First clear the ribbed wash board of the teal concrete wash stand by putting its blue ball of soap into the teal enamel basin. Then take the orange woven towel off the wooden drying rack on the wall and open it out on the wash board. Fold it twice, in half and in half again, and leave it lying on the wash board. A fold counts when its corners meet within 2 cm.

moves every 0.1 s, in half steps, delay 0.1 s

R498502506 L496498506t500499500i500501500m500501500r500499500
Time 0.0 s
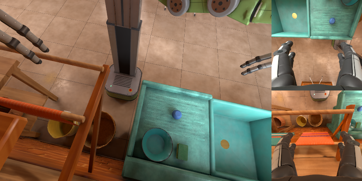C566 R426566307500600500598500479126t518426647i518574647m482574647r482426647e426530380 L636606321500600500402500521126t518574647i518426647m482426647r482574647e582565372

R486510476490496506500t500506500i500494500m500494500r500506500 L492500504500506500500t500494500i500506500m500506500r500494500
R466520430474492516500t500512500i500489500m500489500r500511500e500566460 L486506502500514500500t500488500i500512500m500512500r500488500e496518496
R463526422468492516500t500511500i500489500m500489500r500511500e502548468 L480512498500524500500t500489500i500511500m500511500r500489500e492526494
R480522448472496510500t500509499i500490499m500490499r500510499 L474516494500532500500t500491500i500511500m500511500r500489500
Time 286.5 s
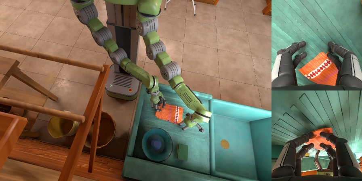C566 R557729319537584460570502571016t519484646i518516647m482516647r482484647e479685398 L602731290504600497416502446060t519538647i518462647m482462646r482540646e562666359

Lr500497501
hold
L500504504
Lr500496500
L502504504
L504504506
L506502506
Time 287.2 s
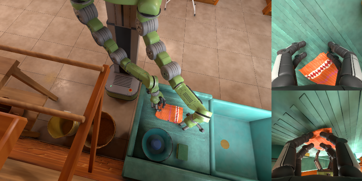C566 R557729319537584460570502571016t519484646i518516647m482516647r482484647e479685398 L603731290504600497416502446060t519538647i518462647m482462646r482539646e562666359

L506502506
L504500504r500497501
L502496504
L500488502
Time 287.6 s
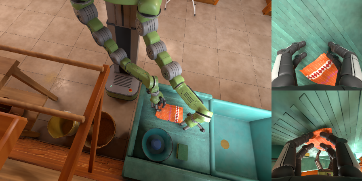C566 R557729319537584460570502571016t519484646i518516647m482516647r482484647e479685398 L604731290504600497416502446060t519538647i518462647m482462646r482538647e563665359

L498480502r500498500
L496474506r500500499
L496476518r500502499
L496480528
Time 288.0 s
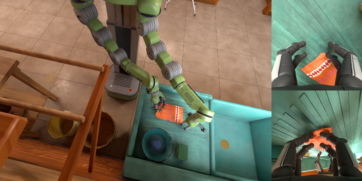C566 R557729319537584461570502571016t519484646i518516647m482516647r482484647e479685398 L604728290505600497416503446060t519538647i518462647m482462646r482535647e562664359

L496484534r500502500
L496490528
L498496516
hold
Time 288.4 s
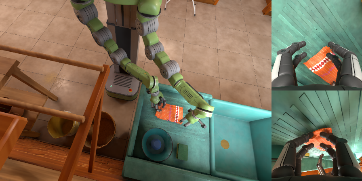C566 R557729319537584460570502571016t519484646i518516647m482516647r482484647e479685398 L604725295505600497416503446060t519538647i518462647m482462646r482538646e561668364

L498498504
hold
hold
L500506506
L502514510
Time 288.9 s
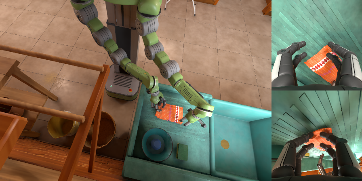C566 R557729319537584460570502571016t519484646i518516647m482516647r482484647e479685398 L604725296505600497416503446060t519538647i518462647m482462646r482538646e561668364

L502518512
L502518510
L500516506
L498514504
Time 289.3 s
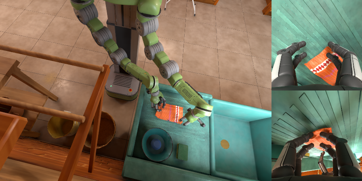C566 R557729319537584460570502571016t519484646i518516647m482516647r482484647e479685398 L604728297505600497416503446060t519538647i518462647m482462646r482538646e561671365

L500508502
L500506502
L504502500
L506502498
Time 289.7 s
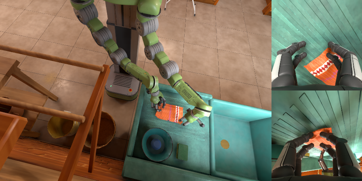C566 R557729319537584460570502571016t519484646i518516647m482516647r482484647e479685398 L605730297505600497416503446060t519538647i518462647m482462646r482538646e561671365

L508502498
L506502498
L506502498
L504502498r500500501
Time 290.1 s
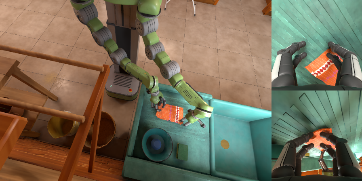C566 R557729319537584460570502571016t519484646i518516647m482516647r482484647e479685398 L606731296505600497416502446060t519538647i518462647m482462646r482538646e563670364

hold
hold
L500502504
hold
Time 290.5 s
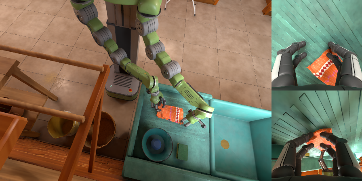C566 R557729319537584460570502571016t519484646i518516647m482516647r482484647e479685398 L607730296504600497416502446060t519538647i518462647m482462646r482538646e563669363

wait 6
Lr500499501
hold
hold
Lr500499500
hold
L500502502
L500498502
L498492504r500499500
L496486504
L494478500
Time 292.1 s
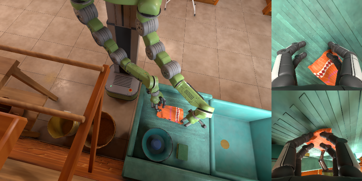C566 R557729319537584460570502571016t519484646i518516647m482516647r482484647e479685398 L607730296505600497416503446060t519538647i518462647m482462646r482538647e563669363

L492472496
L484470488
L472478476
L464486470
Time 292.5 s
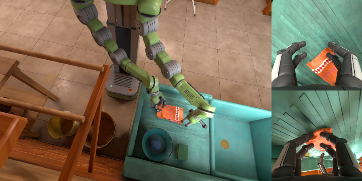C566 R557729319537584460570502571016t519484646i518516647m482516647r482484647e479685398 L606725294505600497416503446060t519538647i518462647m482462646r482538647e562667363

L466488470
L474490478
L486494490
hold
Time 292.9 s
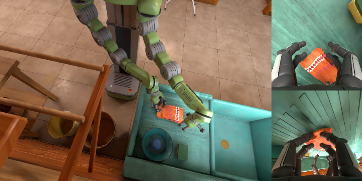C566 R557729319537584461570502571016t519484646i518516647m482516647r482484647e479685398 L599723288505600498416503446060t519538647i518462647m482462646r482538647e560663358

L498496504
hold
hold
hold
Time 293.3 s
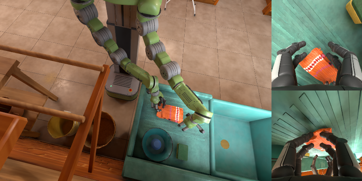C566 R557729319537584460570502571016t519484646i518516647m482516647r482484647e479685398 L599723287505600497416503446060t519538647i518462647m482462646r482538647e560663358

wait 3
R498496502
R498494502
R498490502
R498484504 L496496506
R498480504i500499500 L496496506
R498478502i500499499
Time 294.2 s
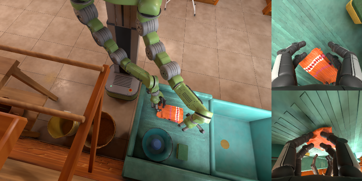C566 R557727319537584460570502571017t519484646i518518647m482516647r482484647e479685398 L599723287505600497416503446060t519538647i518462647m482462646r482538647e560663358

R496470502
R492462500i500499499
R484458494
R474458486
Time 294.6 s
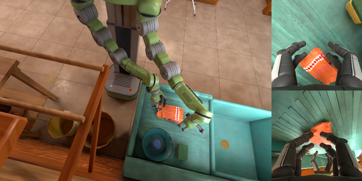C566 R556721319537584460570502571016t519484646i518516646m482516647r482484647e479684398 L599723288505600497416503446060t519538647i518462647m482462646r482538647e560663358

R472460484
R474466484
R484478490
hold
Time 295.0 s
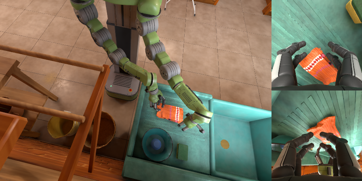C566 R551714315537584460570502571016t519484646i518516646m482516647r482484647e477682395 L599723288505600497416503446060t519538647i518462647m482462646r482538647e559663358

hold
R498498504
R496498504 Lt500502500i500497500m500497500r500503500
R490492506 L498498506498494498500t500508500i500492500m500492500r500508500
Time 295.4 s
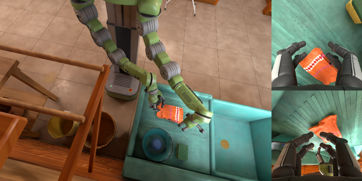C566 R551713315537584460570502571016t519484646i518516646m482516647r482484647e477682395 L599723288505600497416503446060t519538647i518462647m482462646r482538647e560663358

R482484508 L498498508496486498500t500513500i500487500m500487500r500514500
R472472510 L496498512496476496500t500512500i500488500m500488500r500513500
R462466512 L496498514494468494500m500492500r500508500
R458462514 L496500514494464492500
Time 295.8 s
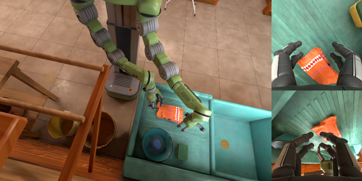C566 R547709316537584460570502571016t519484646i518516646m482516647r482484647e475684395 L599723289508600496423503436086t519551647i518449647m482450647r482551647e559666360

R460464514 L498500514494464492500
R470470512 L498498514494464492500
R478478510 L498500514494464494500
R488488506 L498500514494464494500
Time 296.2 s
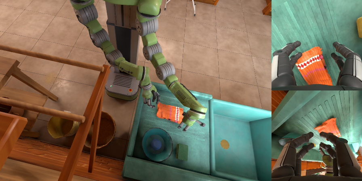C566 R540703318538584460570502571016t519484646i518516646m482516647r482484647e472686396 L599723291514599494443503418089t519553647i518448647m482448647r482553647e556673363

R494494504 L500500514494464494500
L498500514494464492500
L498500512496466492500
R498498502 L496498510496472494500
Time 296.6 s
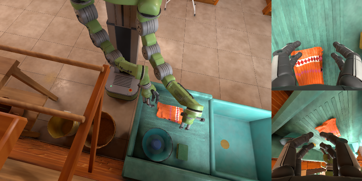C566 R539702319537584460570502571016t519484646i518516646m482516647r482484647e472686396 L599724293521598494467501406089t519553647i518448647m482448647r482553647e553678366

L498498508496480496500
L498498508498490498500
hold
hold
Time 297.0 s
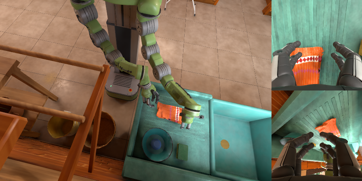C566 R539702319537584460570502571016t519484646i518516646m482516647r482484647e472686396 L599724295524597495479500402089t519553647i518448647m482448647r482553647e552680367

hold
R490494504 L498498504500502502500t500505500i500495500m500495500r500505500
R482490506496498502500 L498498508502504504500t500510500i500489500m500490500r500510500
R468486510494498506500 L498496514502506506500t500515500i500485500m500485500r500515500
R456482514492498508500 L498496520502510508500t500513500i500484500m500484500r500516500
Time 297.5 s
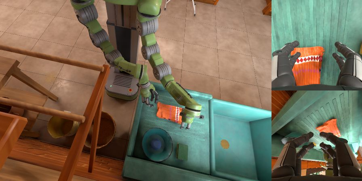C566 R536701319537584459570504572016t519484646i518516646m482516647r482484647e471687396 L599724295522598495477500403104t519560647i518440647m482440647r482560647e552680367

R446476514490498508500 L498498524502512510500t500509500
R440474514490496510500 L496498526504512512500t500506500
R438474514490496512500 L498498524504512512500t500502500
R438474514488496510500 L498498522504514512500
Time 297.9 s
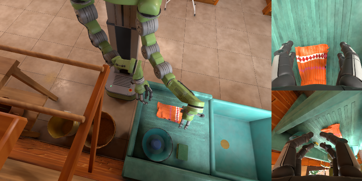C566 R525696322533583454568513572016t519484646i518516646m482516647r482484647e467690399 L598724300514599496469500405126t519573647i518427647m482427647r482573647e554679369

R442476514490498510500 L496498522504514510500
R448478514492498510500 L498498522504512510500
R462484510494498508500 L498498518502508508500
R474490508496498504500 L498498512
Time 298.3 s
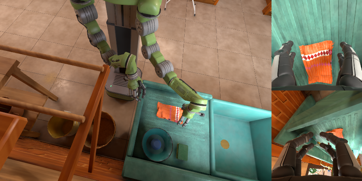C566 R514691324528581449565523573016t519484646i518516646m482516647r482484647e463693401 L598724304506600498460500408126t519573647i518427647m482427647r482573647e556678371

R486494504498500502500 L498498508500502502500
hold
hold
hold
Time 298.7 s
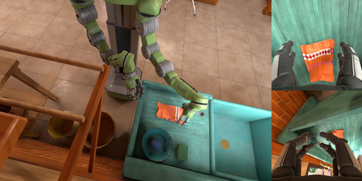C566 R512690325528581448564525572016t519484646i518516646m482516647r482484647e462693402 L598724305505600498459500409126t519573647i518427647m482427647r482573647e557678372

hold
L496502502502492502500
L490506502502486504500
L484512502502478504500
L482518502502472506500
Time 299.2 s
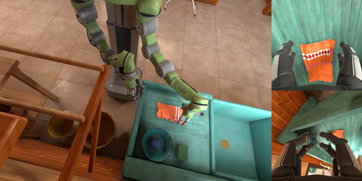C566 R512690325527581448564525572016t519484646i518516646m482516647r482484647e462693402 L597725305503600499463500407126t519573647i518427647m482427647r482573647e557678371

L484520504502478506500
L490518504500486504500
L494516504
L498510502
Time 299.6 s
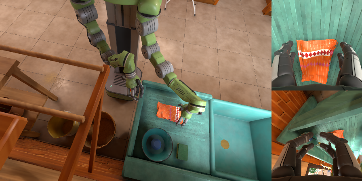C566 R512690325527581448564525572016t519484646i518516646m482516647r482484647e462693402 L594729305500600500478500402126t519573647i518427647m482427647r482573647e556680371

hold
L498500502
hold
hold
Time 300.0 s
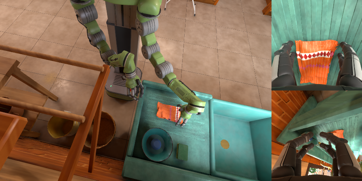C566 R512690325527581448564525572016t519484646i518516646m482516647r482484647e462693402 L594731305500600500479500402126t519573647i518427647m482427647r482573647e556681371

Lt500498500i500502500m500502500r500498500
Lt500493500i500508500m500508500r500492500
Lt500489499i500511499m500511499r500489499
Lt500490499i500510499m500511499r500490499
Lt500493499i500503499m500504499r500497499
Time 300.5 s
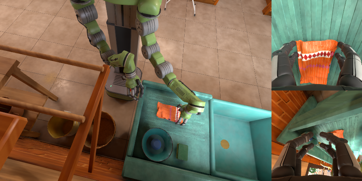C566 R512690325527581448564525572016t519484646i518516646m482516647r482484647e462693402 L594731305500600500479500402110t519563647i518437647m482437647r482563647e556681371

Lt500497500m500501500
Lt500501501i500508501m500508501r500492501
Lt500496502i500517502m500517502r500483502
Lt500490502i500522501m500522501r500478501
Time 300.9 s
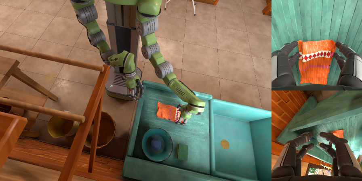C566 R512690325527581448564525572016t519484646i518516646m482516647r482484647e462693402 L594731305500600500479500402101t519560647i518442647m482444647r482558647e556681371

L498498502t500488501i500519500m500518500r500481500
L498500500t500493499i500510499m500509499r500490499
Lt500495499i500506499m500504499r500495499
Lt500495498m500503499r500497499
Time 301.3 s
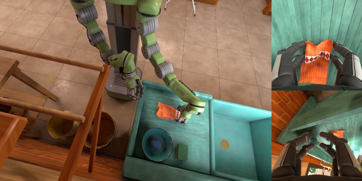C566 R512690325527581448564525572016t519484646i518516646m482516647r482484647e462693402 L594731304500600500479500402070t519548648i518461647m482463647r482538647e556681371

Lt500495499i500503499r500497499
L498498500t500496499
Lt500497500i500503500m500503500r500497500
Lt500497500
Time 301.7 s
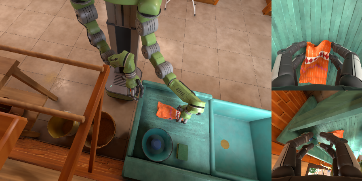C566 R512690325527581448564525572016t519484646i518516646m482516647r482484647e462693402 L594731304500600500479500402062t519542646i518464646m482465646r482535646e556681371

Li500502500
Lt500498500i500502500
Li500502500m500501500r500499500
Li500502500
Li500501500
Lt500505501i500494501m500493501r500506501
L500496506t500517501i500480502m500479502r500520502
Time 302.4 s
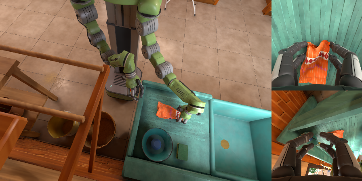C566 R512690325527581448564525572016t519484646i518516646m482516647r482484647e462693402 L594731304500600500479500402056t519539647i518467646m482468646r482533646e556681370

Lt500522500i500471500m500470500r500529500
L500498508t500518499i500474498m500473498r500524499
Li500483497m500483497
L500498508i500494499m500494499
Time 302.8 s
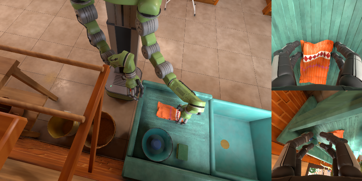C566 R512690325527581448564525572016t519484646i518516646m482516647r482484647e462693402 L594731305500600500479500402103t519560647i518441647m482441648r482559648e556681371

Li500499500m500499500
L498496508m500501501
L500496506
L500498506i500501500m500501500
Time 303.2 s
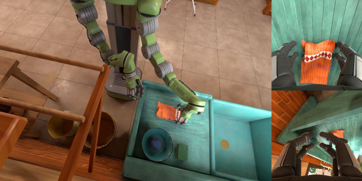C566 R512690325527581448564525572016t519484646i518516646m482516647r482484647e462693402 L594731306500600500479500402112t519564647i518435646m482435647r482564647e556681372

L500498506
L498498508
L498498508
hold
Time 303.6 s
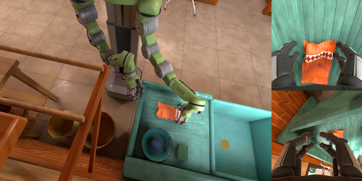C566 R512690325527581448564525572016t519484646i518516646m482516647r482484647e462693402 L595731306500600500479500402112t519564647i518436646m482436647r482564647e556682372

L500496506
L500496506
L500498506
L500498506
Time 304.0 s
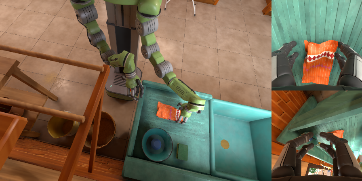C566 R512690325527581448564525572016t519484646i518516646m482516647r482484647e462693402 L595731307500600500479500402112t519564647i518436646m482436647r482564647e556682373

L500498508
hold
hold
hold
